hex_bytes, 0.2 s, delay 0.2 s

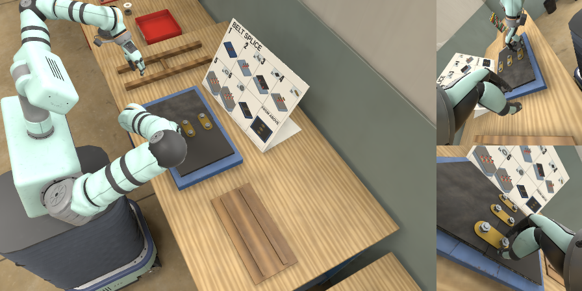R -163 979 682, 4 100 1, 95 -4 31, 17, tips 13 19 104, 13 60 105, 5 37 63. L -301 887 926, 1 100 0, -78 1 62, 17, tips 13 -19 104, 13 -60 105, 5 -36 62. Base. Camera 1887, 0 83 55, 100 0 0

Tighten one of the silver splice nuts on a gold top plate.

8068007BF804803763CAB800800800800800800800800800800800800800800800C94800800800800800800800800800800800800
